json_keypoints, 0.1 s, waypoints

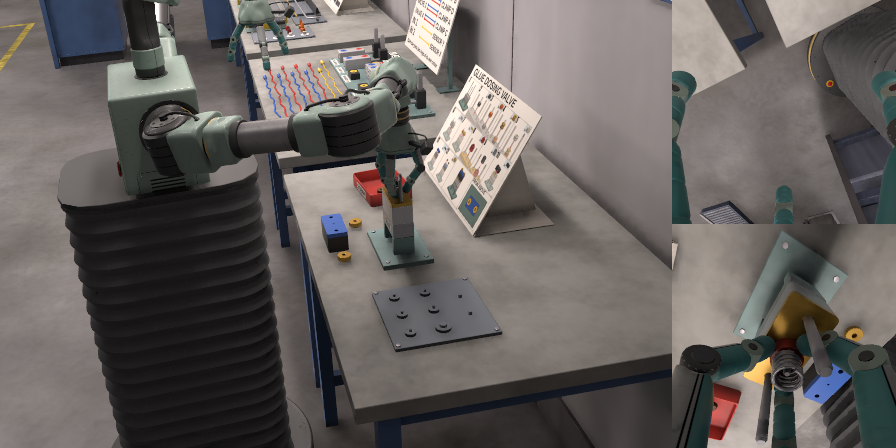R 488 -197 147, 0 0 -100, -100 8 0, 23, tips 0 -17 146, 18 10 146, -18 11 146. L 305 336 323, 0 0 -100, 0 -100 0, 142, tips 0 82 147, 71 -41 147, -71 -41 147. Base. Camera 21 -1684 864, 19 87 -45, 97 -25 -7
{"right": {"points": [487.8, -197.4, 267.0, 509.1, -198.9, 147.1, 466.5, -195.5, 147.0], "thumb": [0.0, -16.9, 145.6], "index": [17.7, 10.4, 145.8], "middle": [-17.9, 10.5, 145.9]}, "left": {"points": [304.6, 336.3, 443.5, 304.8, 255.0, 323.7, 304.3, 417.1, 323.3], "thumb": [0.0, 82.0, 146.6], "index": [71.1, -41.1, 146.5], "middle": [-71.1, -41.0, 146.5]}, "base": [0.0, 0.0, 0.000]}

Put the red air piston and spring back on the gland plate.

{"right": {"points": [487.7, -197.1, 266.9, 501.6, -198.2, 146.9, 473.8, -195.9, 146.9], "thumb": [0.0, -14.0, 144.6], "index": [12.8, 8.4, 143.8], "middle": [-12.8, 8.4, 143.9]}, "left": {"points": [304.7, 337.0, 443.2, 305.0, 255.7, 323.4, 304.5, 417.8, 323.1]}, "base": [0.2, 0.6, 0.000]}
